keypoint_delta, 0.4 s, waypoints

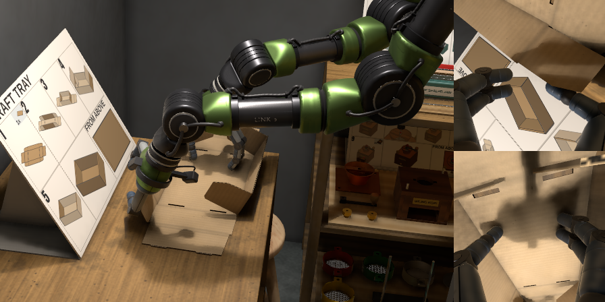R 15 803 1417, -1 100 -8, 95 -2 -30, 73, tips 0 -45 145, 12 45 147, -12 44 146. L -138 764 1236, -39 66 64, -13 64 -75, 40, tips 0 29 129, 12 -28 131, -12 -28 131. Camera 1642, 3 48 87, 100 -6 0

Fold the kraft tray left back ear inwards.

R503511501493500501501502498t500497500i500497502m500500500 L500503500500501499500501499t500500500i500500500m500500500
